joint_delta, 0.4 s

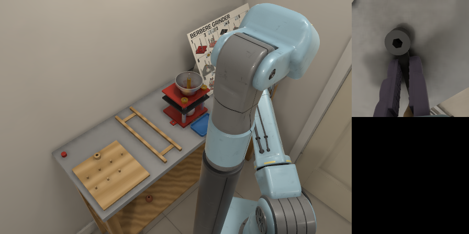R joints -19 70 -29 58 29 54 124, 776 99 814, 24 11 -97, 41 -91 0, 11. Torso joints 524. Base. Camera -264 200 1705, 65 15 -74, 22 -98 0

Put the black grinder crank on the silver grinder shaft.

R497483496503489517495489 B500500500
